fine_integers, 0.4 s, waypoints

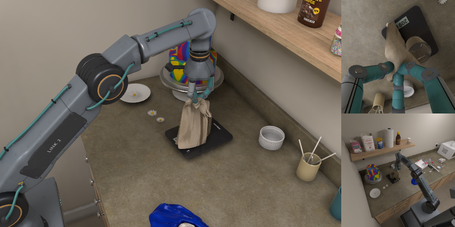R 676 133 237, 4 0 -100, 82 57 3, 1, tips 0 -14 145, 6 3 144, -4 3 143. Camera 253 -604 844, 32 71 -62, 92 -40 1
67603,13282,23663,14491,27543,323,128,0,-1446,14462,573,251,14384,-420,308,14345

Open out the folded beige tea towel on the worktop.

67532,13394,23756,14490,27549,325,1805,0,567,13251,-1892,-1111,12295,1968,-1091,12291
